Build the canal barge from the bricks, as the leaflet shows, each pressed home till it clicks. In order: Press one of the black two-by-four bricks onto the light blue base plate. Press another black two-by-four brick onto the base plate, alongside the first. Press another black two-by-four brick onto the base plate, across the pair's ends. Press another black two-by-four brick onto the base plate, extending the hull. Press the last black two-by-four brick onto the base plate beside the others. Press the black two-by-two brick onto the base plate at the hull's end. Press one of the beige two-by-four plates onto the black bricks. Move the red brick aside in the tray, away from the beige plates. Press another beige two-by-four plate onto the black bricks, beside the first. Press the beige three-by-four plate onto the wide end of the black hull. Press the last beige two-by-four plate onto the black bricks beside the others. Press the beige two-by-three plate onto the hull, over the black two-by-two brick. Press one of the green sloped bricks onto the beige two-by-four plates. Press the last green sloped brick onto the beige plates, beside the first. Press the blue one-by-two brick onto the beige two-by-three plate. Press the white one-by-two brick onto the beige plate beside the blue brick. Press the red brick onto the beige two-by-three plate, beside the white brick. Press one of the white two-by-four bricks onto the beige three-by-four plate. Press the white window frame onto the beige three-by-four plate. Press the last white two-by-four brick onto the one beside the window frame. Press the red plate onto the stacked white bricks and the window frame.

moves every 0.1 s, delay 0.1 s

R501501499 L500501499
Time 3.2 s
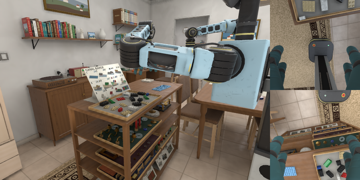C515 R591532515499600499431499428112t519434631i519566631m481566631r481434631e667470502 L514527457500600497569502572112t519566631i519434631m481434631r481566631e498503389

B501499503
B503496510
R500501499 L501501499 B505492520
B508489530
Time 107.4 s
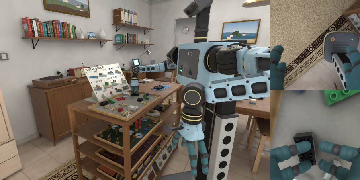C515 R498598565500600499486499401011t519486609i519514609m481513609r481486609e571539576 L546586359503600498480502598112t519566631i519434631m481434631r481566631e610512331

hold
hold
hold
Rt500492500i500508500m500508500r500492500
Rt500487502i500513502m500513502r500487502
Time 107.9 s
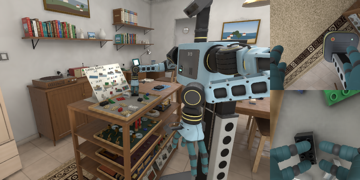C515 R498597565500600499486499401012t519486609i519514609m481514609r481486609e571539576 L546586359503600498480502598112t519566631i519434631m481434631r481566631e610512331

hold
hold
hold
hold
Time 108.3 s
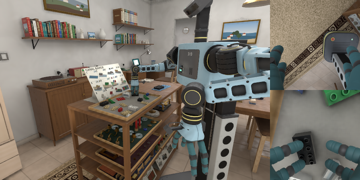C515 R498597565500600499486499401035t519474611i519525611m481526611r481475611e571539576 L546586359503600498480502598112t519566631i519434631m481434631r481566631e610512331

hold
hold
R498497498
R498491499500499500500
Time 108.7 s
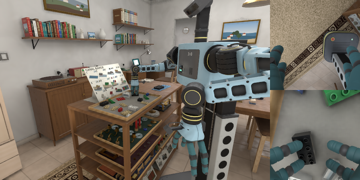C515 R498597565500600499486499401037t519473611i519527611m481527611r481474611e571539576 L546586359503600498480502598112t519566631i519434631m481434631r481566631e610512331

R498484500500497500500
R499479502500494500500
R499476505500491500500
R499476509500489500500
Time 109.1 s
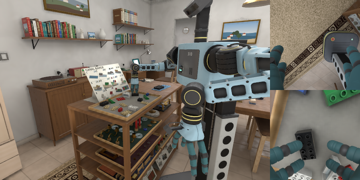C515 R498593565500600499489499401037t519473611i519527611m481527611r481473611e571538576 L546586359503600498480502598112t519566631i519434631m481434631r481566631e610512331

R499480510500490499500
R500486510500491499500
R499492506
hold
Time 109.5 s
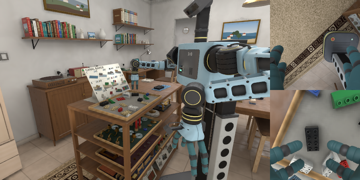C515 R498586568500600499499499400037t519473611i519527611m481527611r481473611e571537576 L546586359503600498480502598112t519566631i519434631m481434631r481566631e610512331

hold
hold
hold
Rt500498503i500502503m500502503r500498503
Rt500490511i500511511m500511511r500489511
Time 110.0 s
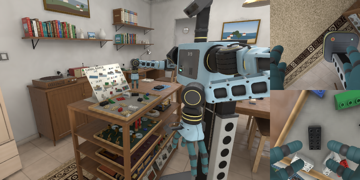C515 R498585569500600499502499400037t519473611i519527611m481527611r481473611e571537576 L546586359503600498480502598112t519566631i519434631m481434631r481566631e610512331

Rt500477518i500525519m500525519r500475519
Rt500469516i500533517m500533517r500467517
Rt500474509i500528510m500528510r500472510
hold
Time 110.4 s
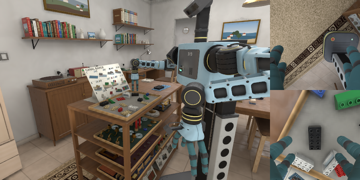C515 R498585569500600499502499400091t519446630i519553630m481553630r481447630e571537576 L546586359503600498480502598112t519566631i519434631m481434631r481566631e610512331

Rt500492500i500509500m500509500r500491500
Ri500504500m500504500r500496500
hold
Rt500512500i500488500m500487500r500513500
R499502499i500488500m500487500r500513500
